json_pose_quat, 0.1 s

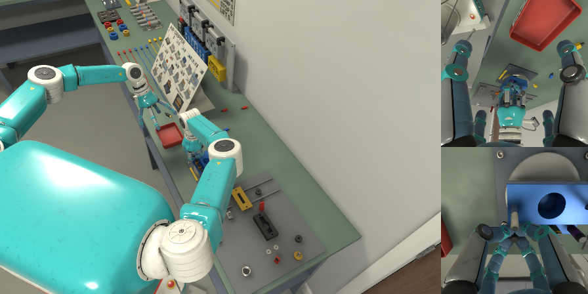R 524 -42 66, 1 -2 -100, -100 -9 0, 7, tips 0 -10 122, 9 0 122, 0 10 122, -11 0 122. L 567 137 168, -8 -44 -90, 81 49 -32, 126, tips 0 73 123, 73 0 123, 0 -73 123, -73 0 123. Base. Camera -145 -409 1057, 59 22 -77, 39 -92 3
{"right": {"position": [0.524, -0.042, 0.066], "rotation": [0.004, 0.739, -0.674, 0.007], "gripper": 0.007, "thumb": [0.000, -0.010, 0.122], "index": [0.009, 0.000, 0.122], "middle": [0.000, 0.010, 0.122], "ring": [-0.011, 0.000, 0.122]}, "left": {"position": [0.567, 0.137, 0.168], "rotation": [0.066, 0.454, 0.862, -0.218], "gripper": 0.126, "thumb": [0.000, 0.073, 0.123], "index": [0.073, 0.000, 0.123], "middle": [0.000, -0.073, 0.123], "ring": [-0.073, 0.000, 0.123]}, "base": [0.000, 0.000, 0.000]}

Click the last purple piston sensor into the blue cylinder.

{"right": {"position": [0.523, -0.043, 0.069], "rotation": [0.005, 0.739, -0.674, 0.006], "gripper": 0.000, "thumb": [0.000, 0.003, 0.114], "index": [-0.008, -0.002, 0.112], "middle": [0.000, -0.007, 0.112], "ring": [0.004, -0.002, 0.114]}}
